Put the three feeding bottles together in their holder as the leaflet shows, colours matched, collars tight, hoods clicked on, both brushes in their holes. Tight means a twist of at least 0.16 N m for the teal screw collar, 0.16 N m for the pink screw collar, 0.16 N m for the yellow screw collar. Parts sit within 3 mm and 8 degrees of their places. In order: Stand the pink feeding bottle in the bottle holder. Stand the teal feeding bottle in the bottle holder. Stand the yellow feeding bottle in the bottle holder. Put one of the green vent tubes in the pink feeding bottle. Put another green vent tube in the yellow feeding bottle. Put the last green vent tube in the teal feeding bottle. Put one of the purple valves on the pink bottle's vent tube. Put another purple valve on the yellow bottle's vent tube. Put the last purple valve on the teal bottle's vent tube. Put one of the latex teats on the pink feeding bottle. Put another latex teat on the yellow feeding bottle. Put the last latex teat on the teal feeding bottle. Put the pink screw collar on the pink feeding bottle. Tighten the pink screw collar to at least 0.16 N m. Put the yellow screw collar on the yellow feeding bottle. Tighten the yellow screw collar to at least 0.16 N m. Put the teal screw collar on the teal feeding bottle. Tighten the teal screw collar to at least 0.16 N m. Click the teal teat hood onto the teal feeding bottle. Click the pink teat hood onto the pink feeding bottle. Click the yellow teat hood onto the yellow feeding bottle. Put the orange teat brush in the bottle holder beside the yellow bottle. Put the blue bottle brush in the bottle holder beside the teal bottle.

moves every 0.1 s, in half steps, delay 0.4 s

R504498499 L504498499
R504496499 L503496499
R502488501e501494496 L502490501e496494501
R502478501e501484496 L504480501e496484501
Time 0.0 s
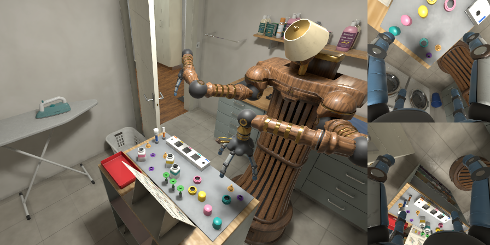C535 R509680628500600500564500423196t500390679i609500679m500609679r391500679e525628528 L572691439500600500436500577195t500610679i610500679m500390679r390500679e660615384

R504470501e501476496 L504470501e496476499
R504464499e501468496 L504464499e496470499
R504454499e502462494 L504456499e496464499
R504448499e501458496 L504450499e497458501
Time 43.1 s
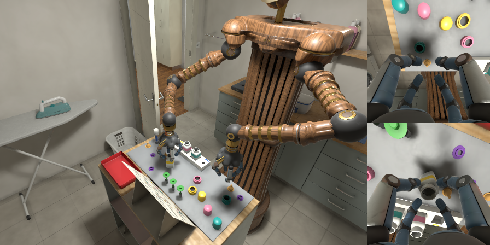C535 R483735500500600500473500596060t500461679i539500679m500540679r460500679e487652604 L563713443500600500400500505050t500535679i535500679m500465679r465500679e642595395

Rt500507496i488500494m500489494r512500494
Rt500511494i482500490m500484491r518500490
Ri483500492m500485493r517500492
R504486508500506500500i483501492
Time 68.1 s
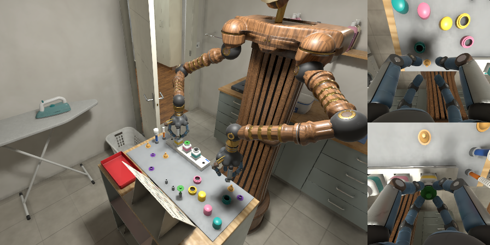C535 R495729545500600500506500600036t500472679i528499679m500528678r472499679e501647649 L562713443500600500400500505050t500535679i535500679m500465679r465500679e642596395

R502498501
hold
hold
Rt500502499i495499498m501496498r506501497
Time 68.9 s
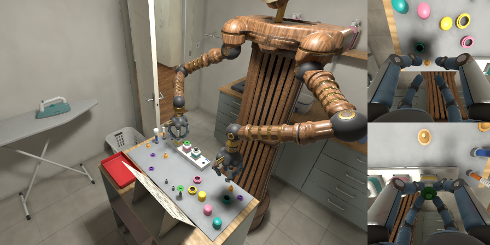C535 R495731545500600500506500600036t500473679i527500678m499528678r472499679e501648649 L562713443500600500400500504050t500535679i535500679m500465679r465500679e642596395

Rt500501500i499500500m500499500r501500500 L450512497
Rt500499500i501500500m500501500r499500500 L430518498
R500494500t500498500i501500500m500501500r499500500 L418520498
R500472500500496500500t500498500i502500500m500502500r498500500 L414522496
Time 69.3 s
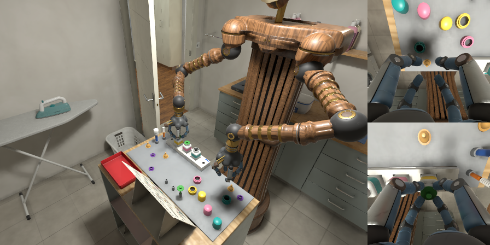C535 R495731545500600500506500600037t500472679i528499678m500528678r472500678e501648649 L562713443500600500400500504050t500535679i535500679m500465679r465500679e642596395

R496450499500492500500t500497500i502500500m500503500r497500500 L414520496
R472446488500492500500t500497500i503500500m500503500r497500500 L416520497
R445452476500492500500t500497500i503500500r497500500e466476471 L415520495
R429464468501492498500i503501500e463478461 L415522493
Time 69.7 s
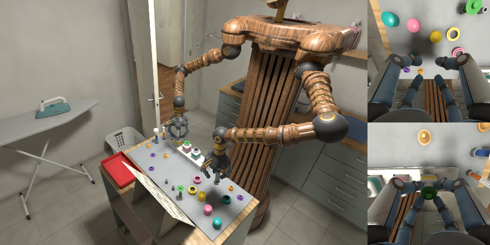C535 R495729545500600500505500600039t500471679i529499679m500529678r471500679e501648648 L545717442501600500400501505050t500535679i535500679m500465679r465500679e630600398

R419474464501492498500m500501500e461476456 L415522493
R417482464500492500500r499500500e463480455 L415524493
R419488466499492502500 L417520493
R420488469499492502500 L433516497
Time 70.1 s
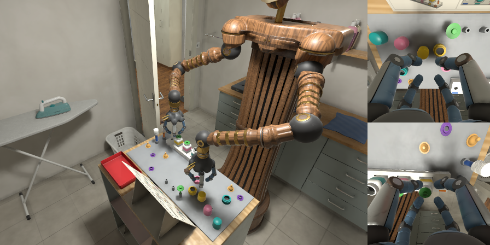C535 R486719541500600500499500600046t500467679i532499679m500532678r468500679e495642646 L525722441501600500400501505050t500535679i535500679m500465679r465500679e614606404

R422484468499492502500 L450510497
R436484472499492502500 L474504497
R452486478499492504500
R477490487 L504498499
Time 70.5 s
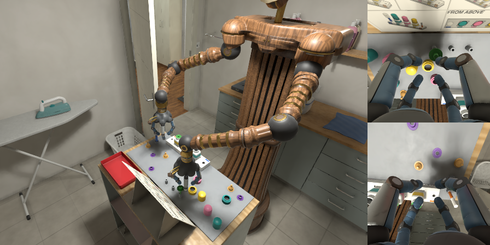C535 R467716533501600501493499600047t500467679i534500679m500533678r467500679e487637637 L506728439501600500400501504050t500535679i535500679m500465679r465500679e599612414

R496496499497498501500
hold
hold
L499520502
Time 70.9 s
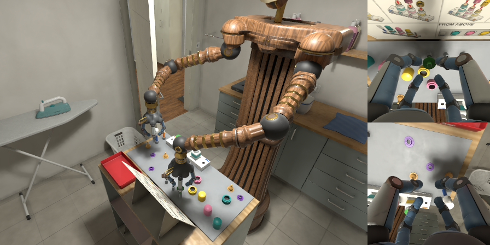C535 R454713528501600501487500599047t500467679i534500679m500533678r467500679e481631628 L501729439501600500400501504050t500535679i535500679m500465679r465500679e594614418

R503498499 L499540502
L502544501
L503534499
L504518499
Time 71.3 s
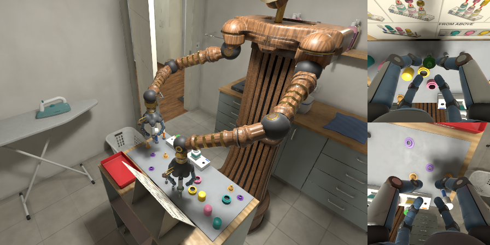C535 R454713528501600499486501599047t500467679i534500679m500533678r467500679e481631629 L501731439500600500400500504050t500535679i535500679m500465679r465500679e594615419

hold
L504498501
hold
Lt500497500i497500500m500503500r503500500
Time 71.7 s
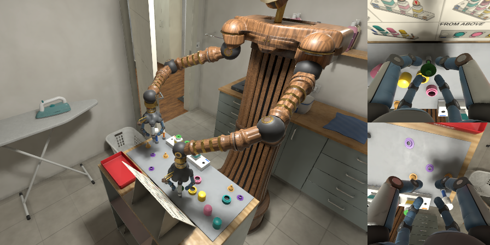C535 R453713528501600500486501599047t500467679i534500679m500533678r467500679e481631628 L500739439500600500400500504050t500535679i535500679m500465679r465500679e592620422

Lt500495500i492500500m500505500r505500500
Lt500495500i495500500m500505500r505500500
Lt500495500i495500500m500505500r505500500
Lt500495500i495500500m500505500r505500500
Lt500499499i498500499m500502499r502500499
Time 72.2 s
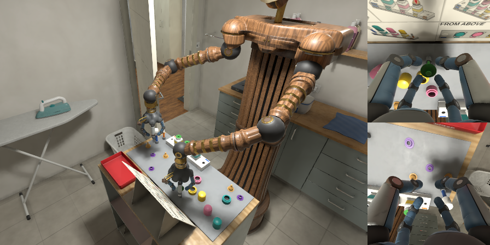C535 R453713528501600499486501599047t500467679i534500679m500533678r467500679e481631628 L500739439500600500400500504049t500535679i534500679m500466679r466500679e592620421

Lt500497498i494500497m500506497r506500497
hold
L503494499
L503470499
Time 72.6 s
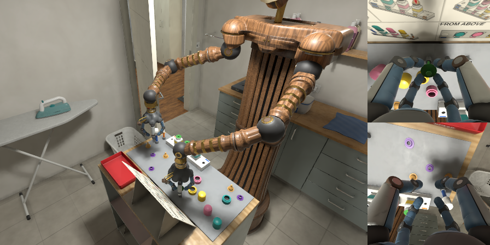C535 R453713528501600499486501599047t500467679i534500679m500533678r467500679e481631628 L500739439500600500400500505038t500529679i529500679m500471679r471500679e592620421

L505442504502500501500
L511426523
L518424545
L522428563
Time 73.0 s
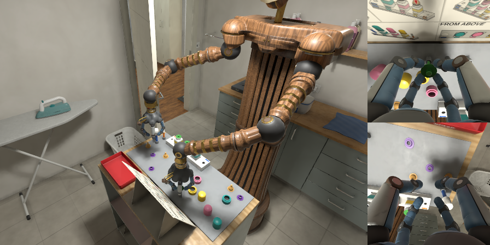C535 R453713528501600499486501599047t500467679i534500679m500533678r467500679e481631628 L500738439500600500400500505037t500528679i528500679m500472679r472500679e592620421

L525434571
L528440574
L530442577
L533450580
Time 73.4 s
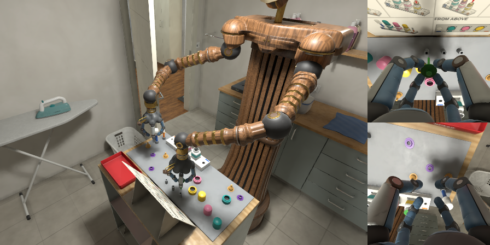C535 R454713528501600500486501599047t500467679i534500679m500533678r467500679e481631628 L502724444499600500400499505037t500528679i528500679m500472678r472500679e595611417

L535458585
L535468591
L534478593
L534490593
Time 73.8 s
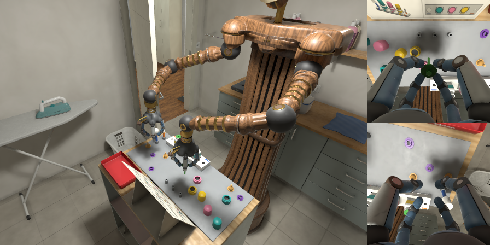C535 R453713528501600499486501599047t500467679i534500679m500533678r467500679e481631628 L508709462499600500400499504037t500528679i528500679m500472678r472500679e595600415

L536496594
L536502594e468520531
L534508593
L534522589
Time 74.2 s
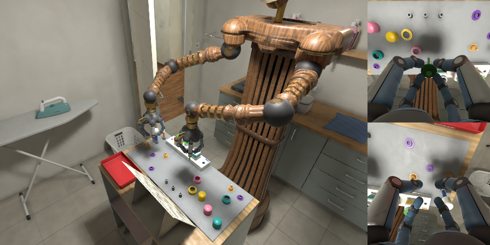C535 R454713528501600500486501599047t500467679i534500679m500533678r467500679e481631628 L515703480499600500400499504037t500528679i528500679m500472678r472500679e591597417

L533538580
L523564549
L510582519
L504578501
